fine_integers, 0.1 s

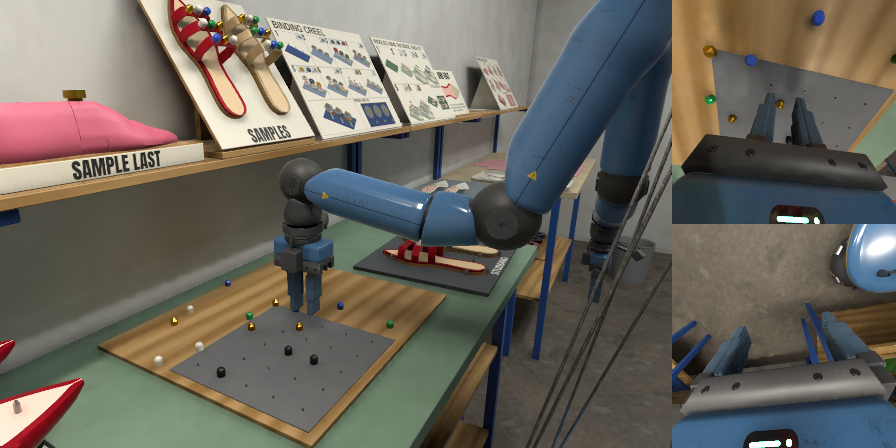R 102 -538 680, 0 0 -100, 0 100 0, 94. L 530 286 874, 0 -1 -100, -100 -4 0, 25. Base. Camera 82 894 1243, 51 -81 -28, -85 -53 0
10172,-53838,67971,-4,-31415,-2,9400,52992,28621,87357,22590,-21781,64,2461,0,0,0

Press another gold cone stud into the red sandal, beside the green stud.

10149,-53871,67962,-4,-31415,-2,9400,53182,29786,86717,22616,-21816,24,2461,4,6,0
